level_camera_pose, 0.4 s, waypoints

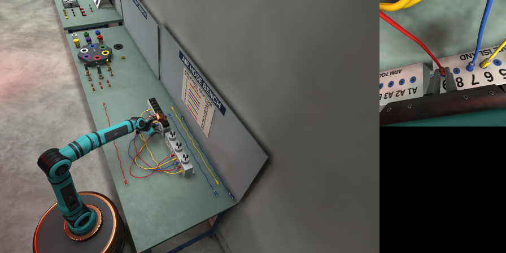R -113 1390 1073, 60 74 30, -45 0 89, 13. Base. Camera 1450, 7 77 63, 100 -9 0
R472848518560574530455500589013 B500500500

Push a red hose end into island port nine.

R475848520560574530455500589000
